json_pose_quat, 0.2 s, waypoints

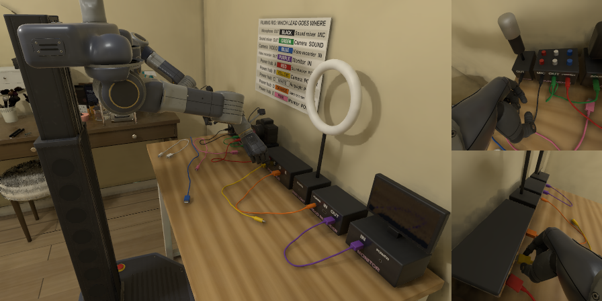R 575 0 47, 38 4 -93, 7 -100 -2, 3, tips 11 35 123, 15 61 126, 7 45 63, -11 44 56, -22 42 51. L 446 344 101, 11 -29 -95, -76 -64 11, 9, tips 17 -29 107, 18 -64 108, 6 -44 74, -10 -40 66, -21 -39 59. Base. Camera 131 -900 567, 27 87 -43, 96 -29 0
{"right": {"position": [0.575, 0.000, 0.047], "rotation": [0.015, -0.981, -0.033, -0.193], "gripper": 0.003, "thumb": [0.011, 0.035, 0.123], "index": [0.015, 0.061, 0.126], "middle": [0.007, 0.045, 0.063], "ring": [-0.011, 0.044, 0.056], "little": [-0.022, 0.042, 0.051]}, "left": {"position": [0.446, 0.344, 0.101], "rotation": [0.111, 0.899, -0.409, 0.112], "gripper": 0.009, "thumb": [0.017, -0.029, 0.107], "index": [0.018, -0.064, 0.108], "middle": [0.006, -0.044, 0.074], "ring": [-0.010, -0.040, 0.066], "little": [-0.021, -0.039, 0.059]}, "base": [0.000, 0.000, 0.000]}

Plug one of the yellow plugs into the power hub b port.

{"right": {"position": [0.580, 0.002, 0.046], "rotation": [0.016, -0.980, -0.024, -0.198], "gripper": 0.000, "thumb": [0.020, 0.063, 0.111], "index": [0.021, 0.031, 0.111], "ring": [-0.011, 0.044, 0.055]}, "left": {"position": [0.447, 0.344, 0.101], "rotation": [0.111, 0.899, -0.409, 0.111], "thumb": [0.017, -0.030, 0.107], "middle": [0.006, -0.044, 0.075], "ring": [-0.010, -0.040, 0.065]}}
